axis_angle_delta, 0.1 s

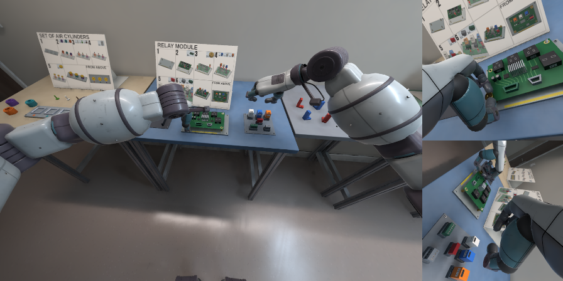R 767 -194 129, 50 -1 -86, 12 99 6, 17, tips 24 31 133, 26 84 135, 9 54 93. L 702 129 30, 4 1 -100, -98 -17 -4, 2, tips 24 -43 132, 27 -76 135, 9 -55 79. Base. Camera 228 3 493, 64 2 -77, 4 -100 0

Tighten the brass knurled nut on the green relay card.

right position: 0.0 0.0 0.0; gripper: 1.8; thumb: 0.0 0.0 0.0; index: 0.0 0.0 0.0; middle: -0.1 0.0 0.0
left position: 0.1 0.0 0.1; rotation: -0.05 0.00 -1.00 8.9; gripper: 0.1; thumb: 0.2 -0.7 -0.3; index: 0.2 1.0 -0.4; middle: 0.0 -0.2 -0.2
base: 0.0 0.0 0.0
